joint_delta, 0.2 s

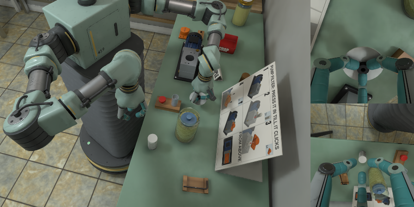R joints 105 41 -84 123 -113 119 132, 393 -167 251, 0 0 -100, 0 100 0, 26, tips 0 -21 147, 18 10 147, -18 10 147. L joints 83 38 -93 105 -129 101 -55, 484 178 60, 0 0 -100, 0 -100 0, 17, tips 0 17 131, 13 -7 131, -15 -8 131. Torso joints 405. Base. Camera 726 -457 943, -35 45 -82, 77 64 2

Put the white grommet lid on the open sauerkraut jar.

R500500500500500500500499i500500500m500500500 L577474519495544569483485t500499499i497501498m506502497 B500500500
